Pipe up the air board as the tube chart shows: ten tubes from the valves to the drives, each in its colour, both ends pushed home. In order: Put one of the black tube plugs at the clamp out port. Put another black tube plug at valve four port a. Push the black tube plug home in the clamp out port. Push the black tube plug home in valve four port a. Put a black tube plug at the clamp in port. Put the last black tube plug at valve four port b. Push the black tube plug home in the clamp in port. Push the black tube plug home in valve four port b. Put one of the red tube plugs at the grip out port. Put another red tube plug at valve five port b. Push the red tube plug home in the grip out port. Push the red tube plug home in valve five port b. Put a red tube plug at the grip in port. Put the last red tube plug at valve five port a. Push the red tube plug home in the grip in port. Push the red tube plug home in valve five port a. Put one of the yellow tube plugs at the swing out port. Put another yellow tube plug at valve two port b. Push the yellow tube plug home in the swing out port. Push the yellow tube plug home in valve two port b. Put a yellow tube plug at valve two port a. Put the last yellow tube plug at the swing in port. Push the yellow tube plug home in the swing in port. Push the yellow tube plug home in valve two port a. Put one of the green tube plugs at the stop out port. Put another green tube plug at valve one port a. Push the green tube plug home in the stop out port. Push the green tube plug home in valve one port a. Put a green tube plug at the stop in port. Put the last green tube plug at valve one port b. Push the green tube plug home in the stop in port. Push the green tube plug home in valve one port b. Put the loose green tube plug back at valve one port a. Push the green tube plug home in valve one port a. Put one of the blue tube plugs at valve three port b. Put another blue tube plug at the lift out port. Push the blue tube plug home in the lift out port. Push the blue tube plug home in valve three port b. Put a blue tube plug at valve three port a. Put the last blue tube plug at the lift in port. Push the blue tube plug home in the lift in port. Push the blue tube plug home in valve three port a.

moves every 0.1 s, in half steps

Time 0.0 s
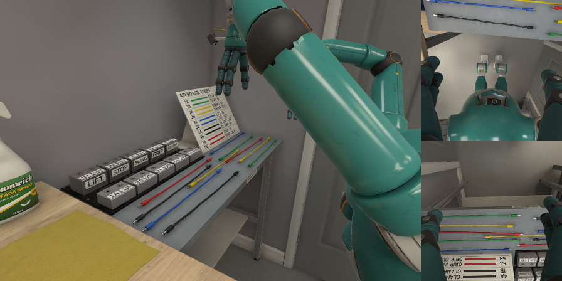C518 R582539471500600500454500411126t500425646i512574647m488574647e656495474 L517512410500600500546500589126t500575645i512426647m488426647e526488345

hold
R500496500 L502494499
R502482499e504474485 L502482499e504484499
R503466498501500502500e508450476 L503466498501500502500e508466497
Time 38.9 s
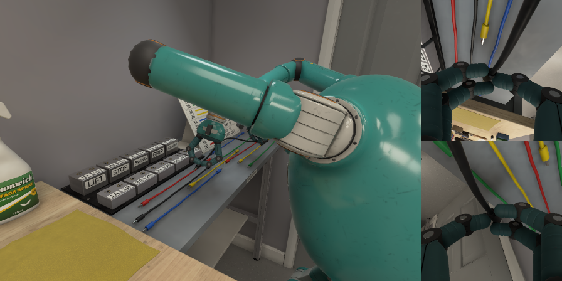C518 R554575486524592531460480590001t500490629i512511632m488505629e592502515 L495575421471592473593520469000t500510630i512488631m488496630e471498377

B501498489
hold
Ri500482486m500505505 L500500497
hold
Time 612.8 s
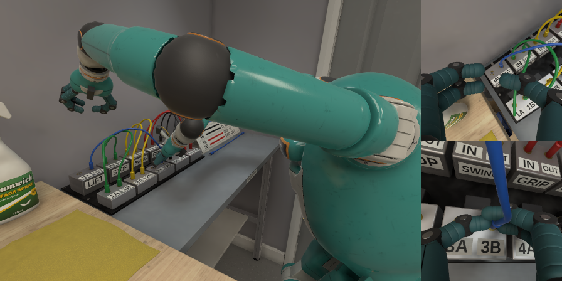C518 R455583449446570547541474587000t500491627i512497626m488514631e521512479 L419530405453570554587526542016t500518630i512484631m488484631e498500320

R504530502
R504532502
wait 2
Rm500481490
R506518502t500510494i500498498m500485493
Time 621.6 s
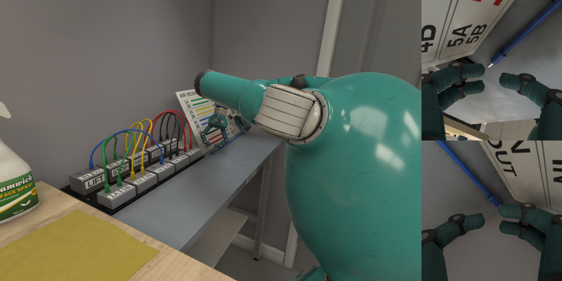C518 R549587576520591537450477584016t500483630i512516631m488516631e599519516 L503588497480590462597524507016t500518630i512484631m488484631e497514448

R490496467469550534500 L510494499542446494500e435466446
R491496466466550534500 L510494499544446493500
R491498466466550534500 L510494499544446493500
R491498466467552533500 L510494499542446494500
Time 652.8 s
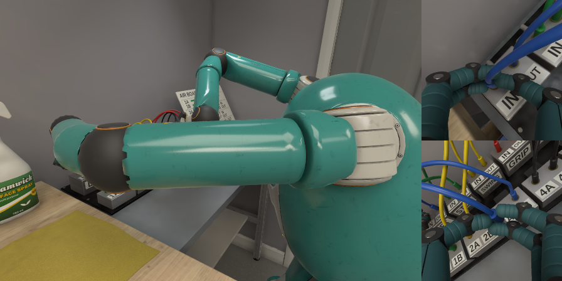C518 R462566433439559553579541545000t500492629i512512631m488502629e505498467 L401578414465570563594527522000t500511629i512502628m488489631e471527323

L500524500t500488492i500505496m500513493
L500528500t500486491i500507495m500515492
L500532498t500485490i500508495m500516492
L500534498t500483489i500509494m500518491
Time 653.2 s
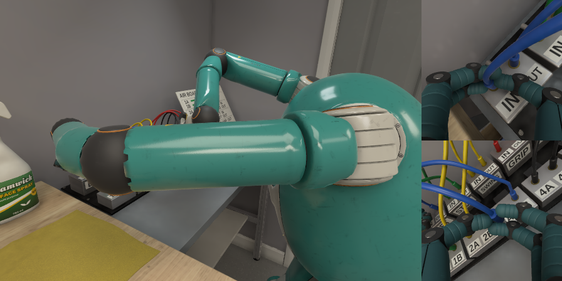C518 R462566433439559553579541545000t500492629i512512631m488502629e505498467 L401579415465569563594527523000t500510629i512503628m488489631e472528324

L502536496t500482487i500510493m500519490
L502528496
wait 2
L502526496t500485489i500507494m500518491
L502524496t500494495i500497499m500509496
L502520496t500504500i500486502m500499499
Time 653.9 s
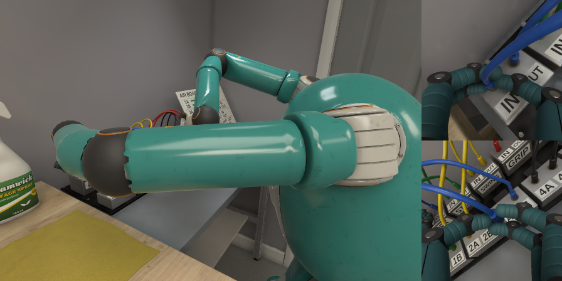C518 R462566433439559553579541545000t500492629i512512631m488502629e505498467 L401580415465569563594527523000t500509628i512503628m488488630e472529324

L502514496t500508502m500496501
L500506496t500509502i500482503m500496501
L498496494t500506501i500481504m500497501
L498490494t500502500i500482503
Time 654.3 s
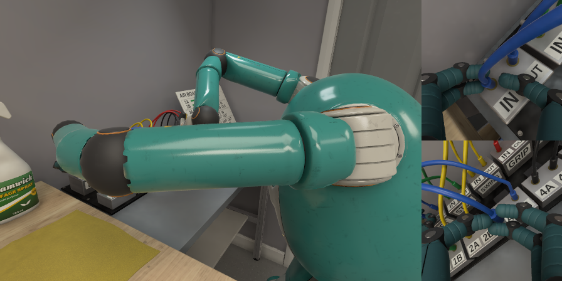C518 R462566433439559553579541545000t500492629i512512631m488502629e505498467 L401581415465570562594527522013t500517630i512490629m488484631e471528324

L504484496i500491502m500499500
L508480490i500501500m500501500
L509478482i500505500e501476476
L511472474i500506500
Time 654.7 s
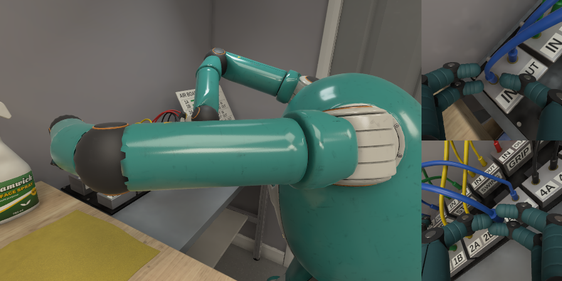C518 R462566433439559553579541545000t500492629i512512631m488502629e505498467 L402576412465570562594527522018t500518630i512481631m488484631e472525320

L513462469i500503500
R498502502 L511450466
R496506504 L511438468
R490512510 L511426472
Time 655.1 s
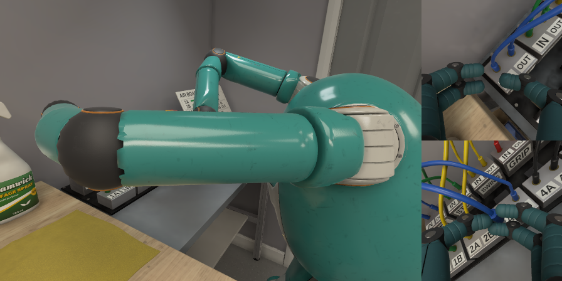C518 R462566433439559553579541545000t500492629i512512631m488502629e505498467 L405565405465570562594527523017t500518630i512483631m488484631e473518312

R487518515 L511416478
R483524519500500502500 L511408480
R479526519 L517404481
R479524519500500502500 L527406477
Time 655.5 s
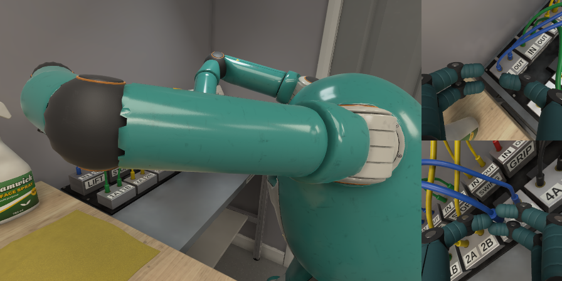C518 R458571437439558553579542545000t500492629i512512631m488502629e505501469 L408546400465570562594527523017t500518630i512483631m488484631e476509307

R483522517 L535412473
R489516512500500502500 L539428470
R492510508 L537442472e523464467
L529460479
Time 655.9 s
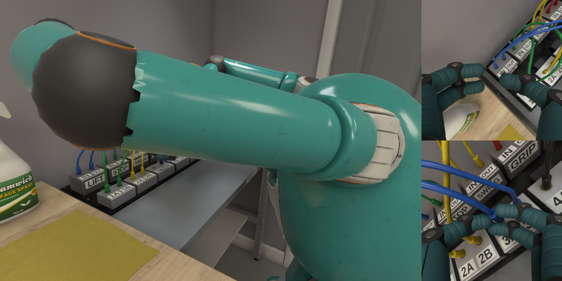C518 R455574440438558554579542545000t500492629i512512631m488502629e505503471 L415530394465570562594527523017t500518630i512483631m488484631e480501299

L519476485
R500502500 L510492492
hold
hold
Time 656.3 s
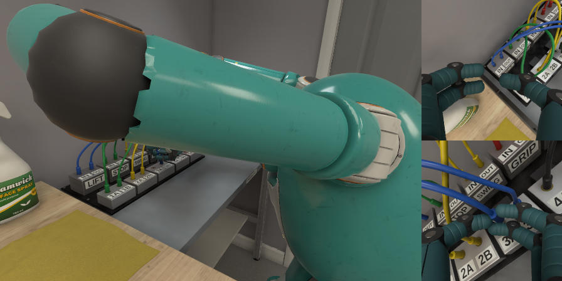C518 R455575440438558553579542545000t500492629i512512631m488502629e505503471 L418526392465570562594526522017t500518630i512483631m488484631e482499297

L500500502
hold
hold
R494504498t500507497m500507505
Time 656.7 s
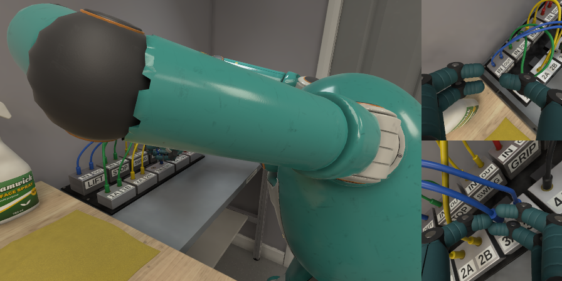C518 R455575440438558553579543545000t500492629i512512631m488502629e505503471 L418526393465570562594526522017t500518630i512483631m488484631e482499297

R488510499498500500500
R482516497498500498500
R480518497
R488518499t500511492i500483493m500496496
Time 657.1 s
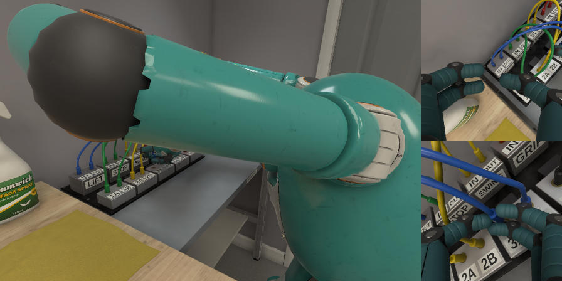C518 R452578439439559553579542544000t500492630i512512632m488502629e504506470 L418526393465570562594526522017t500518630i512483631m488484631e482499297

R496518500
R498516500
R498512500t500510493i500485493m500498498
R500510500t500507495i500487494m500500499
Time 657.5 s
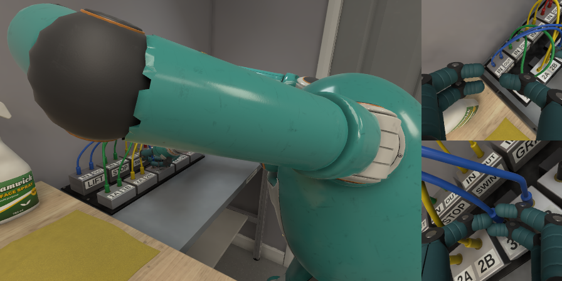C518 R451581440439559553579543544000t500492630i512512633m488502628e503508469 L418526393465570562594526522017t500518630i512483631m488484631e482499297

R500514500t500508494i500486493m500499499
R500516500t500510493i500485493m500498499
R500516498t500512492i500484492m500496498
R500516498t500513490i500482491m500495497
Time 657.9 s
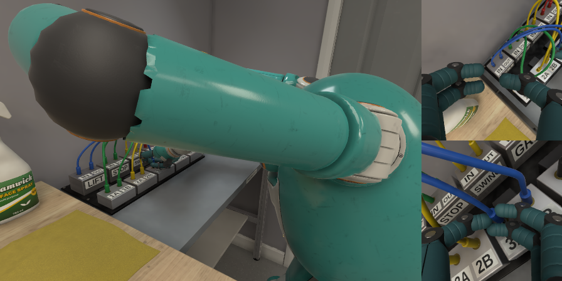C518 R451582439439558553579543544000t500492630i512511632m488501628e503509469 L418526393465570562594526522017t500518630i512483631m488484631e482499297

R500516500t500515489i500481490m500495496
Rt500516488i500480489m500494496
hold
hold
R500506500t500514490i500482490m500496497
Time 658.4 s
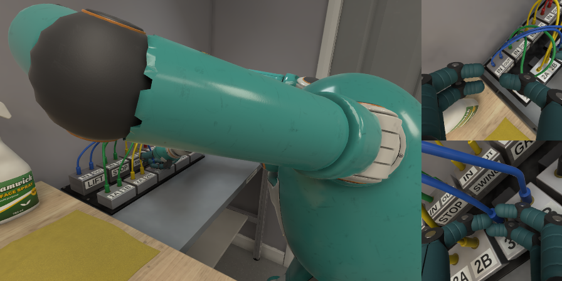C518 R451582439438558553579543544000t500492629i512512632m488500627e503509469 L418526393465570562594526522017t500518630i512483631m488484631e482499297

R500502500t500505495i500491494m500504500
Rt500495499i500501497m500513502
R500500500t500491501i500504498m500515503
Rt500490501i500505499m500516504
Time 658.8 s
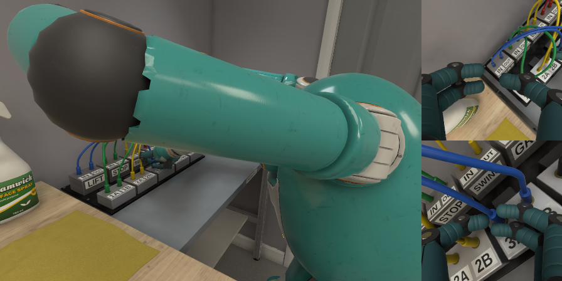C518 R451582439439559553579542545007t500487629i512514630m488507627e503509469 L418526393465570562594526522017t500518630i512483631m488484631e482499297

R500500500502500498500t500491502m500515505
R502498502508496492500t500494500i500502500m500514504
R504492502513494487500t500496500m500513504
R504490502514494489500i500499500
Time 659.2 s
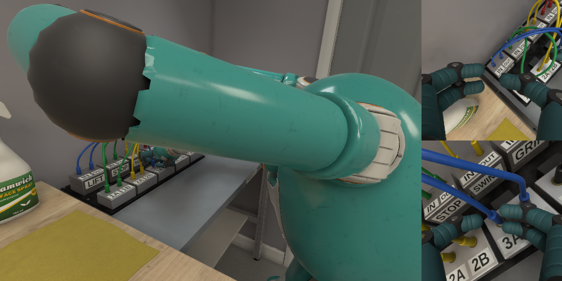C518 R452581439441559555580534549021t500481629i512517630m488521631e503508468 L418526393465570562594526522017t500518630i512483631m488484631e482499297

R502490500510496492500m500501501e499482488
R502494500506498496500t500499501m500495499
R500496498m500494499
Rt500500501m500495499
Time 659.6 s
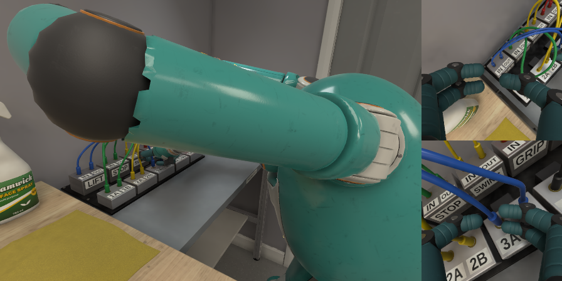C518 R452580439442559556580530552019t500481630i512516630m488518631e503505467 L418526393465570562594526522017t500518630i512483631m488484631e482499297

Rt500503500i500496500m500496499
Rt500504500i500495500m500494499
Rt500504500i500495500
Rt500504500i500495500m500495500
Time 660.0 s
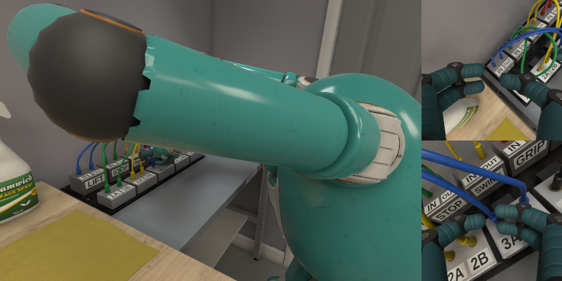C518 R452579439441559556580530552010t500485630i512511630m488513630e503505466 L418526393465570562594526522017t500518630i512483631m488484631e482499297

Rt500504500i500495500m500495500
Rt500504500i500495500m500495500
Rt500504500i500495500m500495500
Rt500504500i500495500m500495500
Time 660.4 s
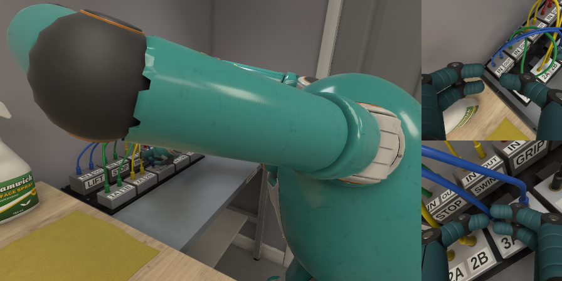C518 R452580439441559556580530552000t500489630i512506631m488507630e503505466 L418526393465570562594526522017t500518630i512483631m488484631e482499297

Rt500504500i500495500m500495500
Rt500505499i500495499m500495500
Rt500500499i500498499m500495500
Rt500504497i500495497m500498499
Rt500505497
